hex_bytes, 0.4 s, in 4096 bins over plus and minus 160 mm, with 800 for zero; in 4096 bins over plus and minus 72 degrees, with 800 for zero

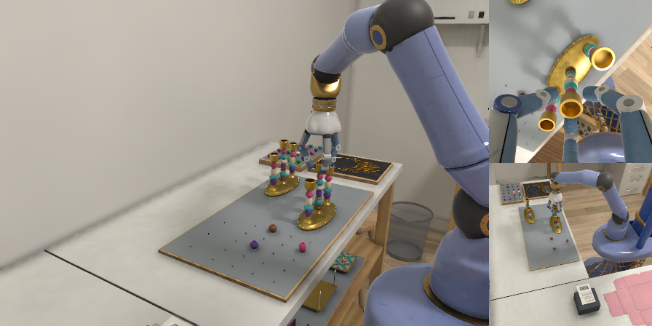R 200 349 981, 0 100 0, 90 0 -44, 36, tips 0 -26 146, 23 13 147, -23 13 147. Base. Camera 1330, 0 33 94, 100 0 0

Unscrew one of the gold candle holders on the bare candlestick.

8008008008027FD873C2080081A8007DF7F680081A7F3800800800800
